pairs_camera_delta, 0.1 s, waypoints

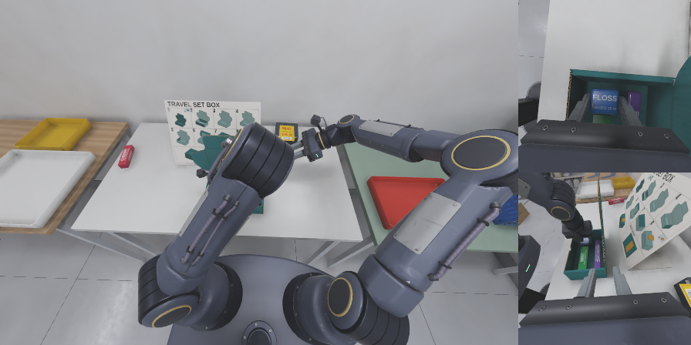R 105 -68 680, -82 31 48, 4 -80 59, 30. L -171 96 753, -36 54 76, 4 -80 60, 51. Base. Camera 710, 0 -59 -80

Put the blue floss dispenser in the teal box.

R: position x=-1 y=+0 z=+0 | L: position x=+4 y=+14 z=+18 rotation rx=+0.1 ry=+0.2 rz=+0.0 grip=-10
